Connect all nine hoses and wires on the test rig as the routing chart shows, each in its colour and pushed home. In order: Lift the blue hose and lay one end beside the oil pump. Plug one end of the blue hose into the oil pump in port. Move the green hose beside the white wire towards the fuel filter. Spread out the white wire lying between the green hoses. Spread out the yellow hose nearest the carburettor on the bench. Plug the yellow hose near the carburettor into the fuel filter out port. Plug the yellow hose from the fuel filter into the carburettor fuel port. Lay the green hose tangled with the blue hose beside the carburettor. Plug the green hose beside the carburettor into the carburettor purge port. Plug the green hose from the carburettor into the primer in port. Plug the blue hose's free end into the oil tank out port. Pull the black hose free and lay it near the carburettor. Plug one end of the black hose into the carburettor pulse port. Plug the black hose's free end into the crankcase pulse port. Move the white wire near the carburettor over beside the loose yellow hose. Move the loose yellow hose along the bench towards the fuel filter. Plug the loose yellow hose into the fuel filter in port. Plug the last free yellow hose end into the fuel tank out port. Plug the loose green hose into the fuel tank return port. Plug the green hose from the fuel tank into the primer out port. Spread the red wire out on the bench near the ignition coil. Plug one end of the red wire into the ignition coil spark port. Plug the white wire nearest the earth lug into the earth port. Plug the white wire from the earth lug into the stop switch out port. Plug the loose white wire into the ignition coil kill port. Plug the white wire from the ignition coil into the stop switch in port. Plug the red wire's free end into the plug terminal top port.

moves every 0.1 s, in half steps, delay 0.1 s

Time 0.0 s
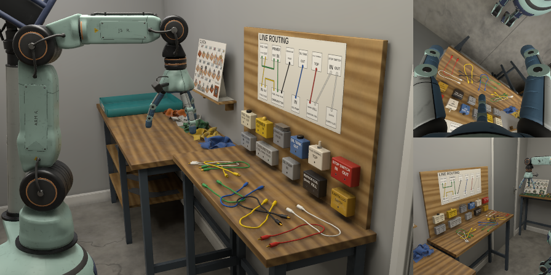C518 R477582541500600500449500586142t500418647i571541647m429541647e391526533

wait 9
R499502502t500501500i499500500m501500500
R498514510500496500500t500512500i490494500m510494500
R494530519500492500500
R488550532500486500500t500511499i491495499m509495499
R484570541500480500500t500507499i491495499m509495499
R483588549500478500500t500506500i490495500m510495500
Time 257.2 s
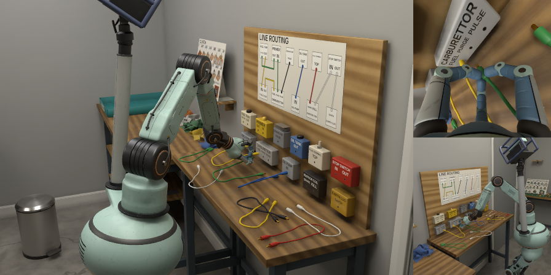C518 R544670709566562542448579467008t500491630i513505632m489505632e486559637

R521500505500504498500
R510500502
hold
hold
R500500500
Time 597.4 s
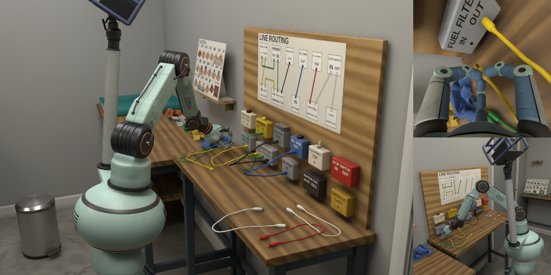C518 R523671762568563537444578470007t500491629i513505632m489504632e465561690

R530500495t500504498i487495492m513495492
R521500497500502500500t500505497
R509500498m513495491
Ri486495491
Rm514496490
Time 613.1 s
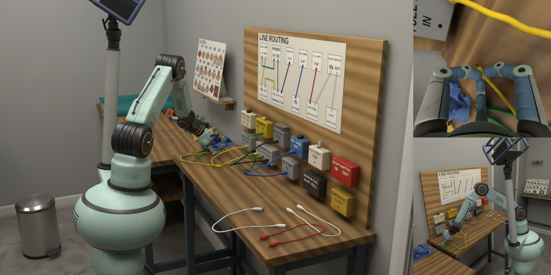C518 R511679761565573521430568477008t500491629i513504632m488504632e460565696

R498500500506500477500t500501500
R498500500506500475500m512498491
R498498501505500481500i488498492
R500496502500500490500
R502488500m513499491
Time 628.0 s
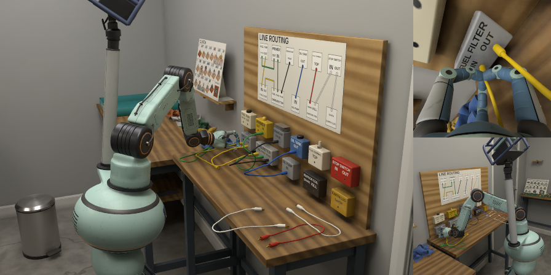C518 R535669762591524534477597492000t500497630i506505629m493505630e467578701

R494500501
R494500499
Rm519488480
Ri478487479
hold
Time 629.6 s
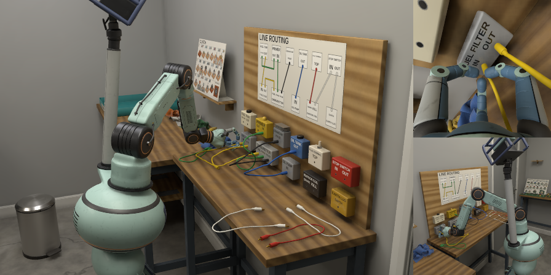C518 R533667762590529533473596490019t500482633i515508632m485508632e466573699

R459460498488502532500t500500499i507504500m499501500
R452458495487500536500t500503499i501500500
R445456489487504536500t500506498i494496498m505497498
R445460481487508536500t500502500i496498500m503498500
R450468469490514535500i496498500m502499500
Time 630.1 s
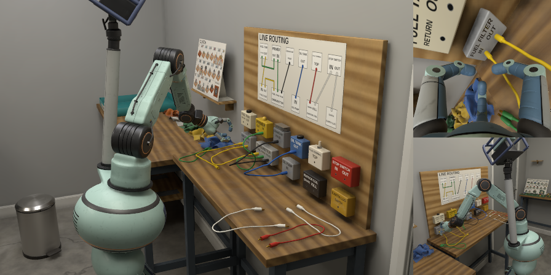C518 R522658761580553529450585482032t500478632i524513633m480512633e458556688

R454474460490520533500t500502499i495498498m505497498
R454478452493522529500t500509495i487493492m513493492
R453482446493524527500t500501499i497498499m503498499
R454484442494526525500t500496502i503501503m495503503
R455484446496526526500i506503505
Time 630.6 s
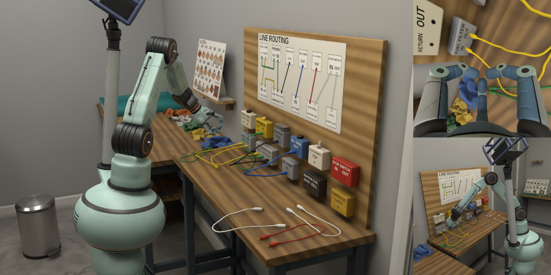C518 R507650749563577511424563488010t500486629i512507628m490506628e453545678

R466488455497522522500
R475492467496516516500m498501501
R488498483
R497500495
R500500498500502502500
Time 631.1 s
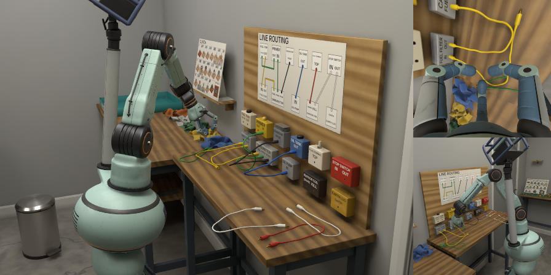C518 R498647739551586501414551500025t500479633i517510633m482510633e452541671

hold
R500500500500500500500
hold
hold
hold
R500504510498496508500
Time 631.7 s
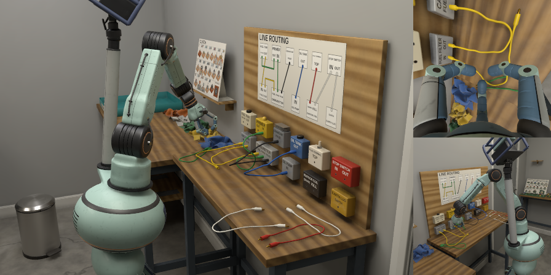C518 R498648739550587500413550500025t500479633i517510633m482510633e452541671

R496504524495490519500
R490492543491482531500
R482472559491474539500
R477440569492470541500
R477418569493470537500
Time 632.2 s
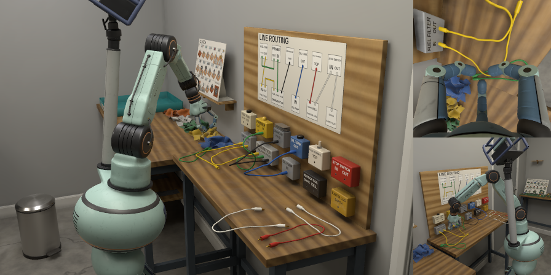C518 R496647745535594500407534489025t500479633i518510633m482510633e454544675

R479418569496468532500
R480438565497470528500
R483470552497476522500
R489498536499482514500
R494506517500490508500
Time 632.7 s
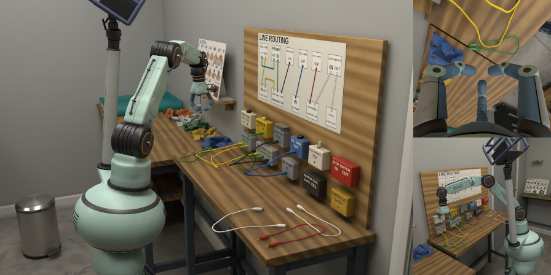C518 R489629765503600500408503460025t500479633i518510633m482510633e458552684

hold
R500500500
hold
hold
B500498500
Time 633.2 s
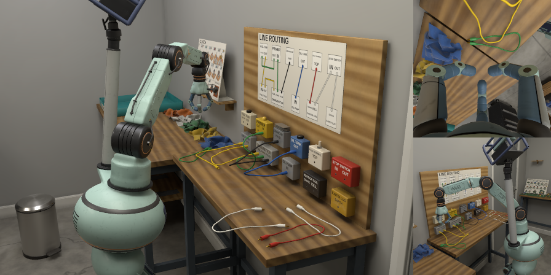C518 R488629767500600500410500456025t500479633i518510633m482510633e459554686

B500494500
B500489500
B500484500
B500479500
B499476500
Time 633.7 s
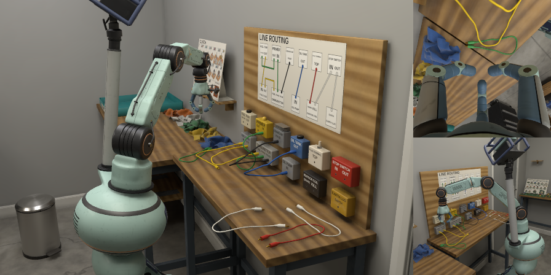C518 R490629762500600500410500456025t500479633i518510633m482510633e460554682

B499472500
B500470500
B500468500
B499465500
B499463500
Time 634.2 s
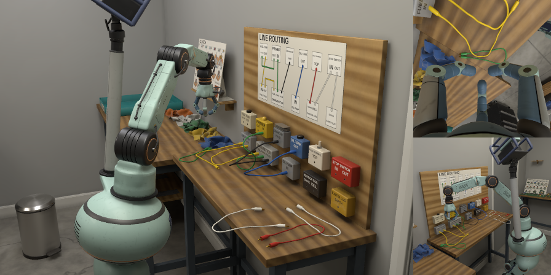C518 R495629747500600500410500456025t500479633i518510633m482510633e465554668

B500463500
B500463500
B499463500
B499464500
B500465500
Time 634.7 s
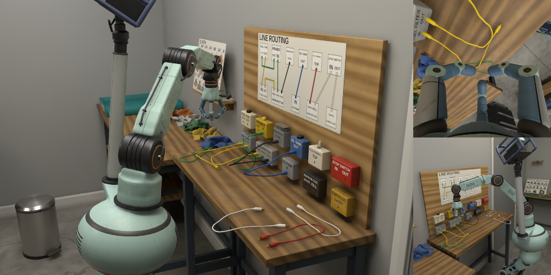C518 R501629729500600500410500456025t500479633i518510633m482510633e472554649

B500467500
B500469500
B499473500
B499477500
B500480500
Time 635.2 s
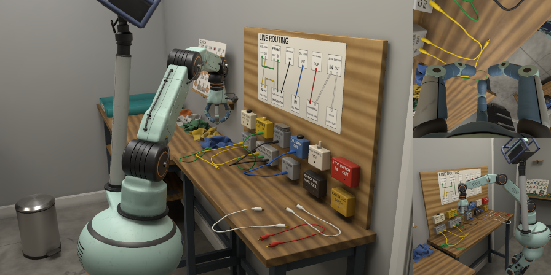C518 R508629711500600500410500456025t500479633i518510633m482510633e478554632

B500484500
B500489500
B500494500
hold
hold
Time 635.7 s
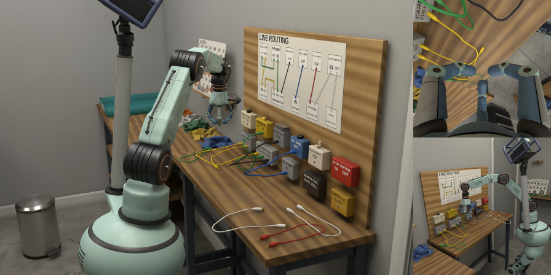C518 R510629705500600500410500456025t500479633i518510633m482510633e481554625

hold
hold
hold
R496518501t500496500i503502500m497502500
R490538506
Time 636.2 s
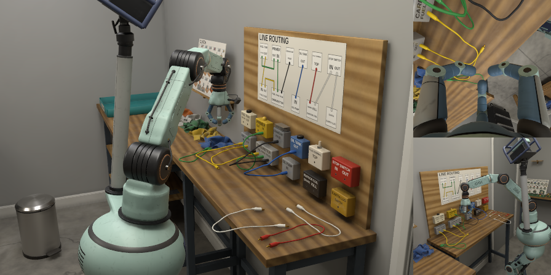C518 R510630706500600500410500456025t500479633i518510633m482510633e480554625

R484566508t500497500i503502500
R477588509
R473594510
R472588512
R477568509
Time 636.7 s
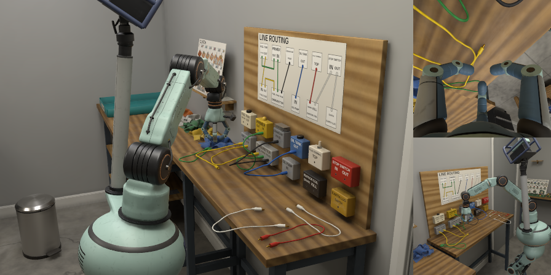C518 R505648708500600500410500456032t500476633i521512633m479512633e480558629

R486546505
R493522502
hold
hold
hold
hold
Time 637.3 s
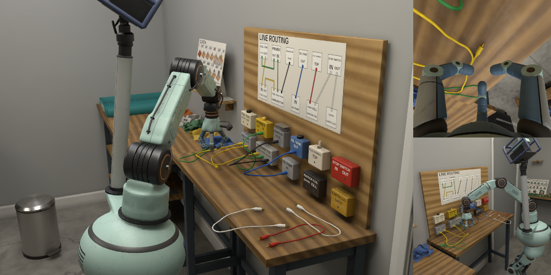C518 R501659709500600500410500456032t500476633i521512633m479512633e480561633

R504512501500506500500
R506528501500512500500
R510546500500520500500
R511558497500526500500
R511560497502526500500
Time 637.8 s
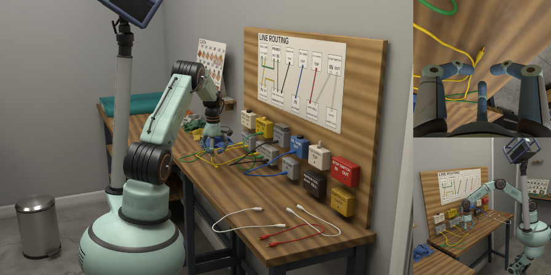C518 R503666709500600500406500466032t500476633i521512633m479512633e481564634

R509556498502522499500
R504546499500512498500
R500534500500506500500
R500526500
R502520500
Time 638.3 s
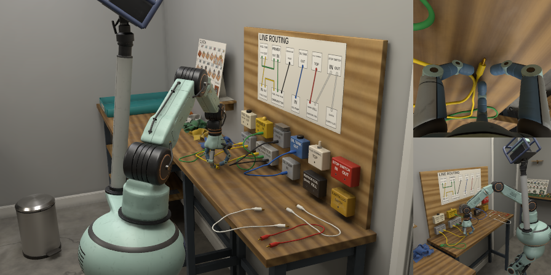C518 R504679709500600500402500480032t500476633i521512633m479512633e483570638

R502512500
R500504500
hold
hold
Rt500507500i495497500m505497500
Rt500502499i498499499m501499499
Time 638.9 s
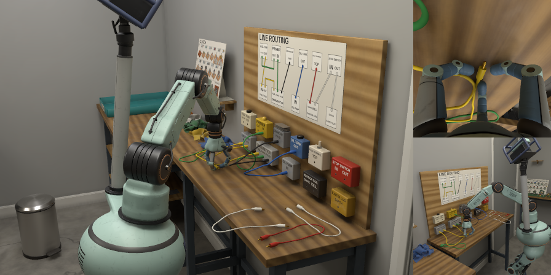C518 R504681709500600500402500480032t500476633i521512633m479512633e483571639

Rt500505498i495497497m505497497
Rt500504500i496498500m505497500
Rt500508501m503498501
Rt500502501m503498501
Ri496498500m504498500
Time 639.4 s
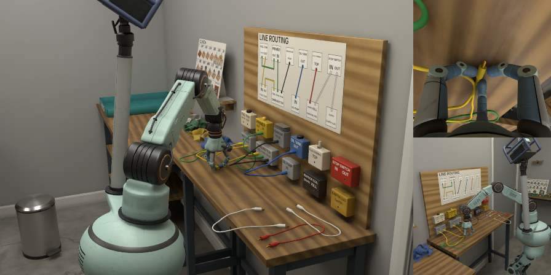C518 R504681709500600500402500480019t500483632i515509632m485509632e483571639

Rt500499500i498498500m502499500
Rt500504498i496497497m504498497
Rt500508496i492495494m508495494
Rt500510494i489494492m511494492
hold
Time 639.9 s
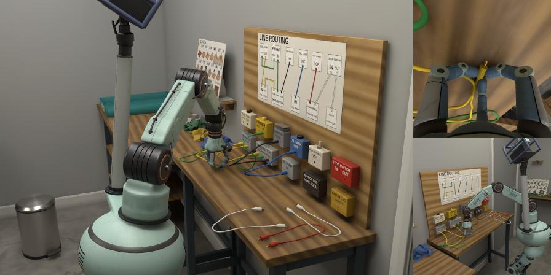C518 R504681709500600500402500480012t500485632i512507631m489507631e483571639

Rt500507496i494494495m506495496
Rt500506497i497495497m504496497
hold
R500498500
R502488500500498500500
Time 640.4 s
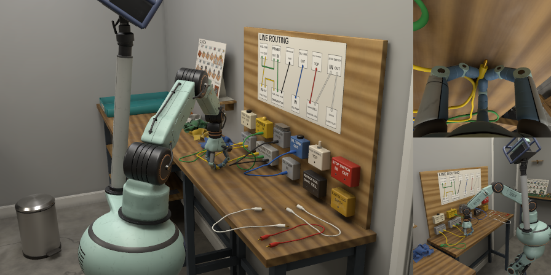C518 R504681709500600500402500480009t500486632i508508630m491507630e483571639

R501474502500494500500
R505464505500490500500
R507462506500484500500
R515472514500470500500
R522488522500456500500
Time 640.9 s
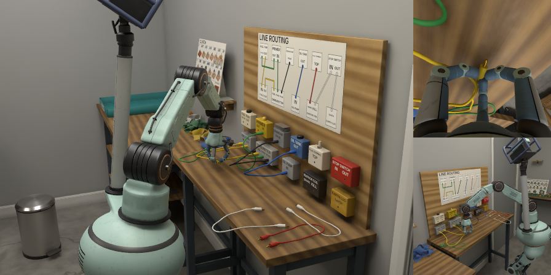C518 R505674710500600501404500472009t500486632i508508631m491507630e483569637

R527502531498454500500
R530510538500458500500t500507497i495494496m505495496
R531516542500464500500t500508496i494493495m506494495
R531518542500468500500m507494495
R528522538502474500500t500509495i494492494
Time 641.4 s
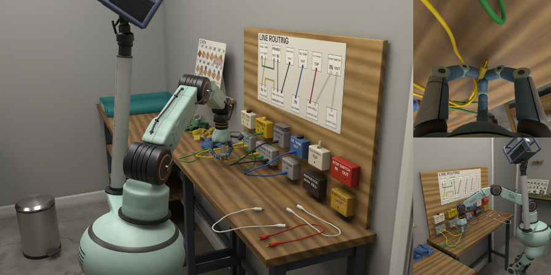C518 R512674717500600500420500440009t500486632i508509631m491507631e486580642

R525522533502478499500
R516522520500488498500
R506522508500496500500t500506497i496494497m505495497
R502514500i496494496
Rm505495496
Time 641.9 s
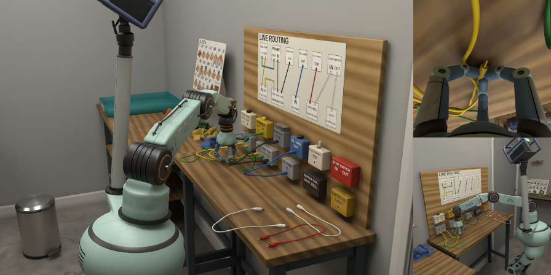C518 R518680725500600500433499426008t500487632i508509631m491507631e488594647

Rt500507497
hold
hold
hold
Rt500505496i497495496m504495496
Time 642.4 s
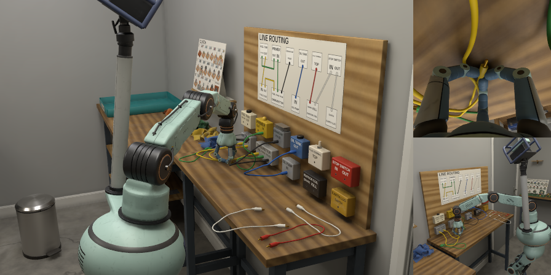C518 R518681725500600500433500426008t500487633i508509632m491507632e488594647

Rt500499498i503499499m497499499
Rt500491500i510503501m490503501
Rt500489501i512504501m488505501
Rt500489501i512504502m488505502
Rt500492501i506502501m494503501
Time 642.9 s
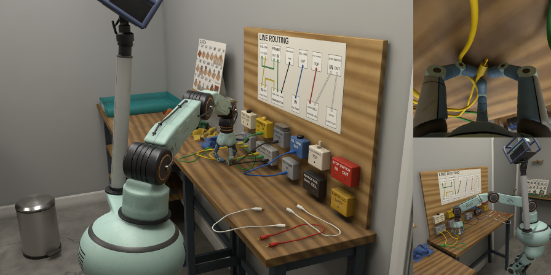C518 R518681725500600500433500426025t500479632i517511632m483510632e488594647

Rt500495500
hold
R500494500t500498500
R500482500
R500468500t500500501
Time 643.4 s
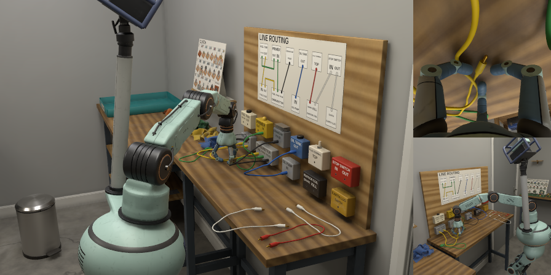C518 R518680725500600500433500426034t500473632i521512633m479512633e488594647

R500456500
R500450500t500501501
R500448498t500502500
R500454498
R500464500
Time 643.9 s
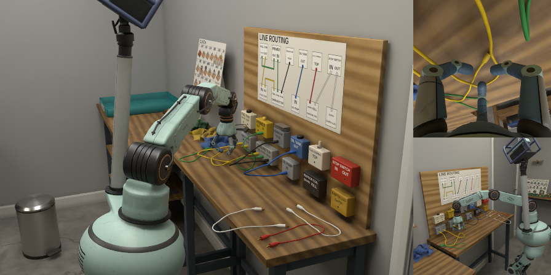C518 R518667725500600500433500426034t500474633i521512633m479512633e487588646

R500478500t500501500
hold
R500498500
hold
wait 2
R499482498500506500500t500501499i498499499m502499499
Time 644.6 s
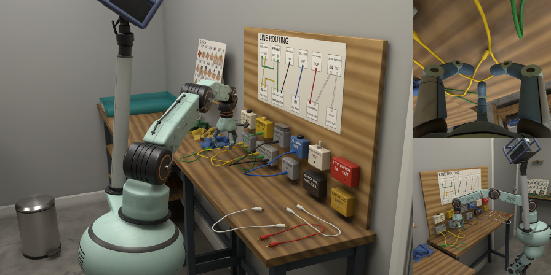C518 R518663725500600500433500426033t500475633i521512633m479512633e487587645

R499458496500514500500t500504498i495497497m505497497
R501428494500524500500t500501499i498499499m502499499
R502406490500536500500t500504499i495497498m505497498
R501402486500554500500t500500501i500499500m500500501
R501412480500568500500t500503498i496497498m504498498
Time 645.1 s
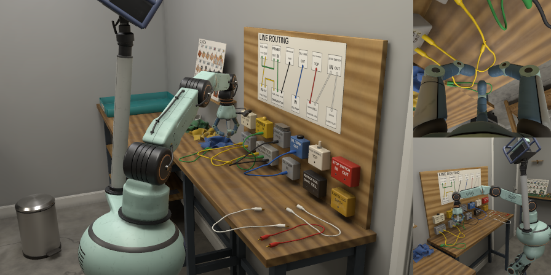C518 R518646723500600501417500444024t500479632i517510631m483510631e486581643

R502442476498576500500t500500501i500500501m500500501
R502470474498578500500t500503498i496498498m505498498
R502488474500576500500t500500501i502502502m498501502
R503496472500576500500
R505498472500576502500
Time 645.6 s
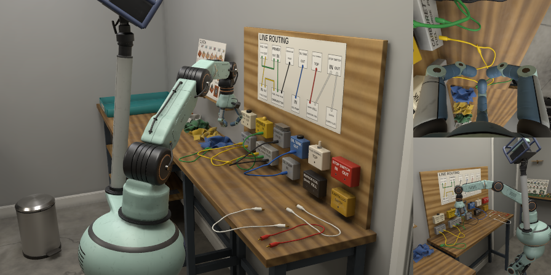C518 R518635717501600501400501504019t500481631i515509630m485509630e485570636

R505498472500576502500t500499501
R504500474498576500500
R502500474498576500500
R502502474500576500500
R502500474500576500500
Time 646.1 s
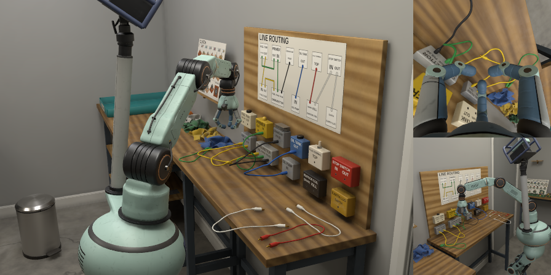C518 R519635710500600500428500570024t500480632i517510632m482510632e485562630

R504500474500576500500
R505498472500578500500
R503498472500578500500
R502500474500576502500
R502510474500576502500
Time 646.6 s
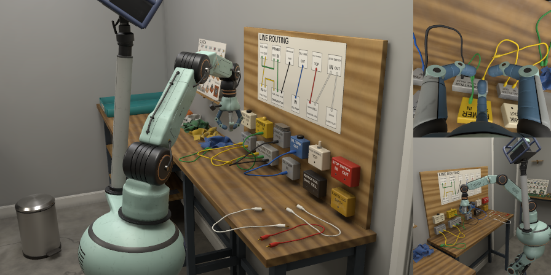C518 R520635702500600500500500600025t500479632i517511632m482510632e485556624

R502524474500576500500
R504542476500570500500
R503556480500562500500
R501554486498546500500
R500540492500528500500
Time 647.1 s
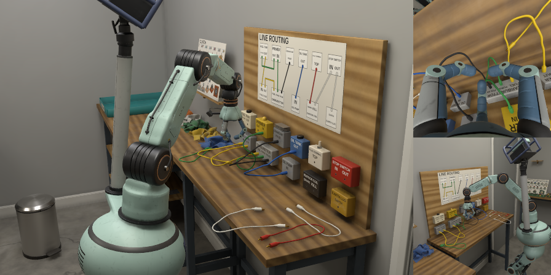C518 R521645696500600500560500580025t500479632i517511632m482510632e486553621

R499522496500512500500
R500508498500504500500
R500500500
hold
hold
R500500500
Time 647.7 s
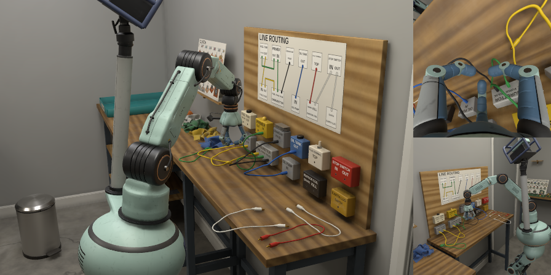C518 R521649695500600500567500574025t500479632i517511632m482510632e487554622

B500501500
B500504500
B500509500
B500514500
B501518500
B501522500
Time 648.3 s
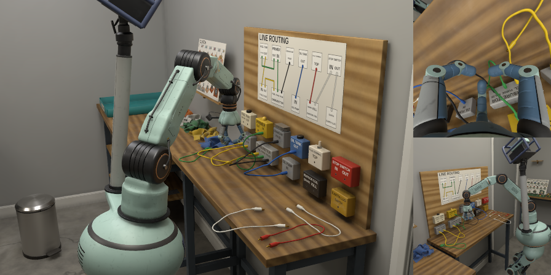C518 R519649699500600500567500574025t500479632i517511632m482510632e485554625

B501526500
B500529500
B500532500
B501534500
B501536500
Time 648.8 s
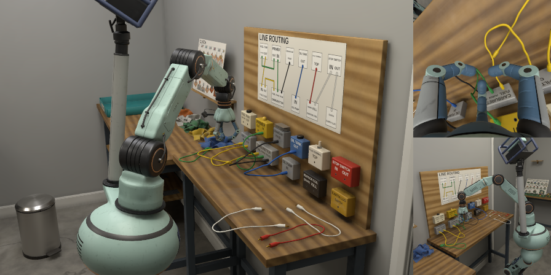C518 R514649713500600500567500574025t500479632i517511632m482510632e481554639

B501537500
B501537500
B501537500
B501536500
B501536500
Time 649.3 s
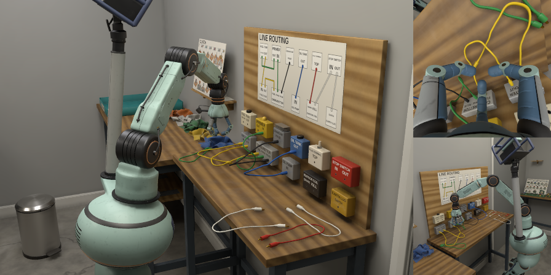C518 R508649733500600500567500574025t500479632i517511632m482510632e474554658

B500534500
B500531500
B501528500
B501525500
B500522500
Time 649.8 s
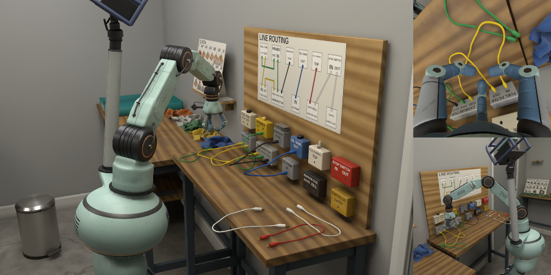C518 R502649749500600500567500574025t500479632i517511632m482510632e468554675

B500518500
B500513500
B500508500
hold
hold
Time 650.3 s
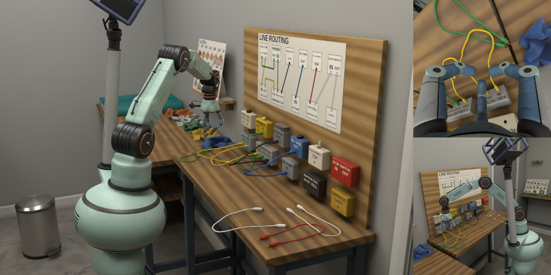C518 R500649756500600500567500574025t500479632i517511632m482510632e465554683

hold
hold
hold
R494508492t500496500i504502500m497502500
R486518480
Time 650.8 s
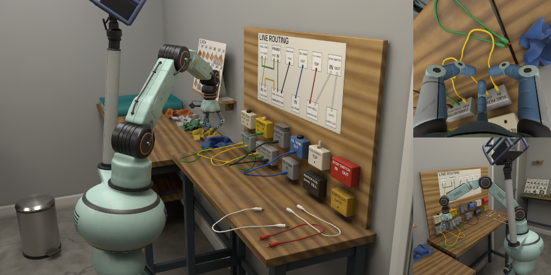C518 R500649756500600500567500574025t500479632i517511632m482510632e465554683

R479528468
R474536463
R477532468
R485520476
R493510488
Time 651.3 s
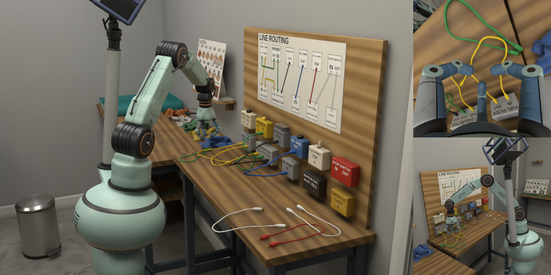C518 R494657748500600500567500574032t500475632i521513632m480512632e464550679

hold
R500500500
hold
hold
R501502496500482500500t500498500i502501500m498501500
R503504495500464498500
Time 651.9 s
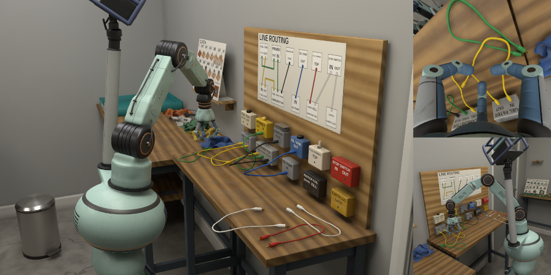C518 R493657747500600500567500574032t500475632i521513632m480512632e463550679

R504506491502446499500
R505506487502434499500
R507506487502428499500
R507506487502426500500
R507506489504426501500
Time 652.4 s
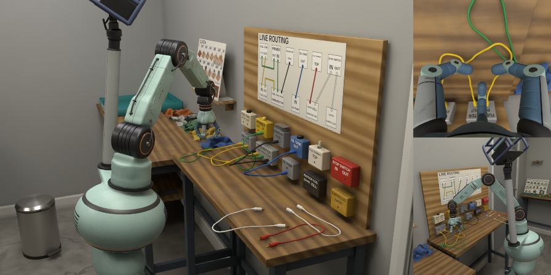C518 R495659744501600502514498599036t500474632i523514632m478513632e464549677

R507506489504428501500
R505506489502428500500
R506508491504428501500
R504510493505428503500
R503512495507428506500
